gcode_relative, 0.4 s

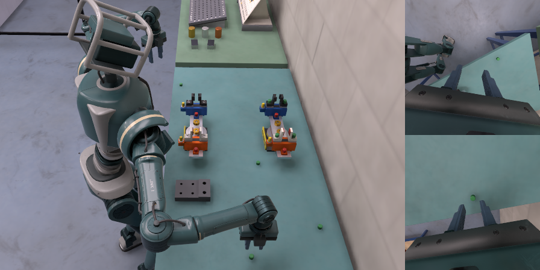R 223 -600 78, -1 0 -100, 86 -51 -1, 34. L 338 334 231, 1 -1 -100, 96 27 0, 47. Base. Camera -212 -964 1110, 38 60 -70, 85 -52 2

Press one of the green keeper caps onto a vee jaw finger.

T1 G91 G1 X-0.9 Y-1.7 Z-27.8
